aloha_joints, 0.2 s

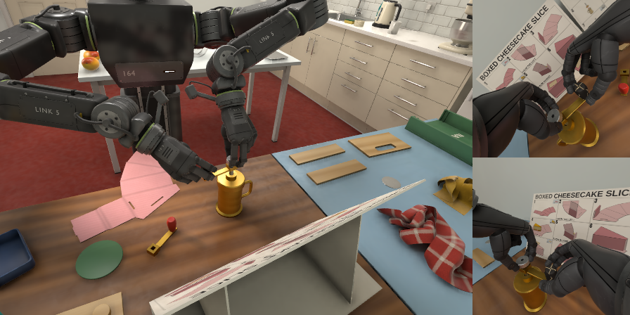R joints 84 32 -94 101 71 -29 73, 523 71 957, -23 67 -71, 94 33 0, 23, tips 13 22 105, 20 57 105, 5 58 105, -8 34 56, -18 33 51. L joints 117 40 -121 119 63 -65 93, 513 133 960, -2 -1 -100, -100 -10 2, 18, tips 12 -23 104, 20 -53 105, 5 -55 105, -8 -34 49, -18 -34 43. Torso joints 680. Base. Camera 957 -39 1316, -74 30 -59, 33 94 7
[2.034, 0.692, -2.117, 2.077, 1.097, -1.141, 1.621, 0.22, 0.012, -0.023, 0.104, 0.020, -0.053, 0.105, 0.005, -0.055, 0.105, -0.008, -0.034, 0.049, -0.018, -0.034, 0.043, 1.464, 0.558, -1.639, 1.762, 1.245, -0.508, 1.282, 0.28, 0.013, 0.022, 0.105, 0.020, 0.057, 0.105, 0.005, 0.058, 0.105, -0.008, 0.034, 0.056, -0.018, 0.033, 0.051, 0.680, 0.000, 0.000, 0.000]

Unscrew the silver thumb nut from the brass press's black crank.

[2.104, 0.415, -2.210, 1.931, 1.353, -1.405, 2.222, 0.04, 0.015, -0.039, 0.100, 0.019, -0.047, 0.104, 0.005, -0.048, 0.103, -0.008, -0.035, 0.048, -0.017, -0.034, 0.043, 1.464, 0.559, -1.639, 1.762, 1.246, -0.507, 1.280, 0.28, 0.012, 0.021, 0.105, 0.020, 0.057, 0.106, 0.005, 0.057, 0.105, -0.009, 0.034, 0.056, -0.018, 0.034, 0.050, 0.680, 0.000, 0.000, 0.000]
